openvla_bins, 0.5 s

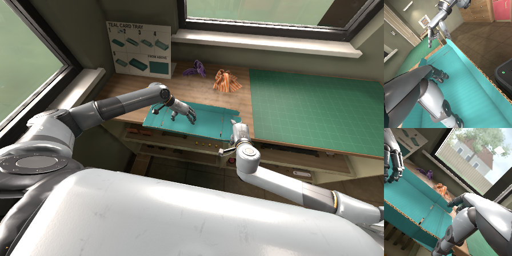R 207 21 647, 7 10 99, 15 -98 9, 71, tips 17 -13 122, 29 105 124, 6 44 75, -13 40 67. L -50 -44 728, 3 52 86, -99 -9 9, 96, tips 17 10 121, 29 -106 123, 6 -107 125, -18 -107 121. Base. Head 10 60. Camera 1423, 0 -50 -86

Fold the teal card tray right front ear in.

129 100 138 128 128 128 187 128 128 128 128 128 128 128 128 128 128 128 128 128 128 128 128 128 128 227 128 128 128 128 128 128 128 128 128 128 128 128 128 128 128 128 128
